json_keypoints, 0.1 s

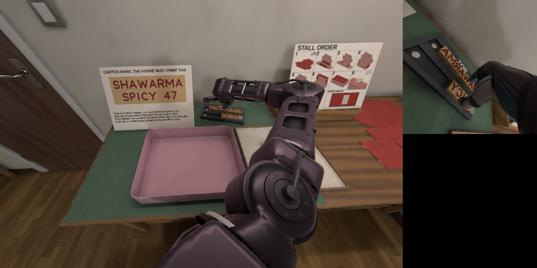R 374 -582 70, -23 -13 -96, 50 -87 0, 27, tips 13 12 105, 12 67 106, 5 37 62, -8 34 54, -18 33 47. Base. Head -49 49. Camera 102 -63 523, 43 -50 -75, -76 -65 0
{"arm": {"points": [402.4, -565.9, 185.8, 362.7, -561.5, 70.2, 386.1, -602.5, 70.3], "thumb": [12.5, 12.2, 104.8], "index": [12.4, 67.0, 105.7], "middle": [4.8, 37.0, 61.6], "ring": [-8.2, 34.0, 54.4], "little": [-18.4, 33.3, 47.1]}, "base": [0.0, 0.0, 0.000], "head": [-0.860, 0.849]}

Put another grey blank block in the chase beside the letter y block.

{"arm": {"points": [357.7, -576.4, 188.7, 320.1, -573.5, 72.4, 346.7, -612.0, 72.3], "thumb": [12.6, 12.3, 104.8], "index": [12.3, 65.9, 105.7], "middle": [4.8, 37.1, 61.9], "ring": [-8.4, 34.2, 55.6], "little": [-18.4, 33.3, 48.1]}, "base": [-0.1, -0.1, 0.000], "head": [-0.858, 0.849]}
